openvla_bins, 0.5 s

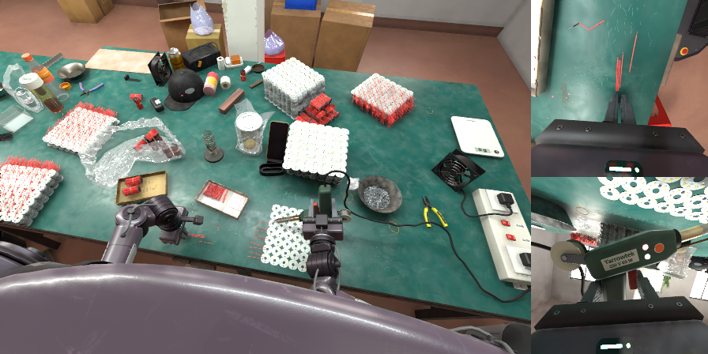R 181 83 753, 17 -69 70, -96 5 28, 54. L -284 199 824, 0 52 85, -13 84 -52, 5. Base. Head 12 58. Camera 1567, 0 -53 -85

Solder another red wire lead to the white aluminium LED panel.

128 128 128 128 128 128 104 142 131 127 128 128 128 17 128 128 128 128 128
